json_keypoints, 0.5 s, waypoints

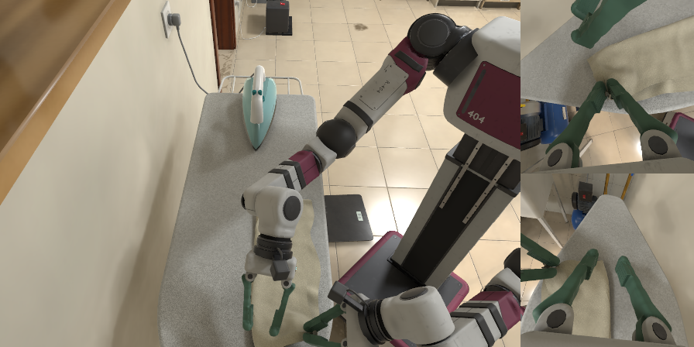R 697 -83 981, 63 45 -63, 58 -81 0, 30. L 633 -16 946, 46 -54 -70, -76 -65 0, 2. Camera 858 88 1642, -45 -49 -75, -74 68 0
{"right": {"points": [621.8, -137.3, 1056.8, 682.6, -62.6, 981.0, 711.7, -103.4, 980.8]}, "left": {"points": [578.0, 48.9, 1030.5, 624.8, -23.1, 946.0, 641.4, -9.1, 946.0]}}

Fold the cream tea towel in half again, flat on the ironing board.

{"right": {"points": [580.9, -170.5, 1121.9, 626.2, -98.8, 1030.0, 655.8, -161.9, 1022.1]}, "left": {"points": [577.3, 48.8, 1031.0, 625.0, -22.5, 946.5, 640.3, -9.6, 946.5]}}
